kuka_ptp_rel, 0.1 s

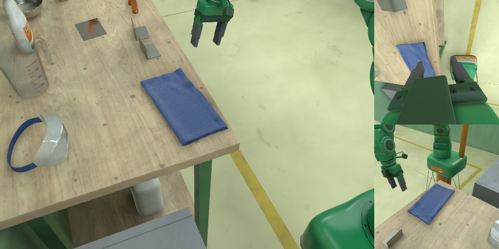R joints -29 13 12 15 -5 26 8, 711 220 119, -3 24 -97, 9 -97 -24, 69. Camera -78 571 728, 62 -22 -76, -36 -93 -2

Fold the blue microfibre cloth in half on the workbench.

END
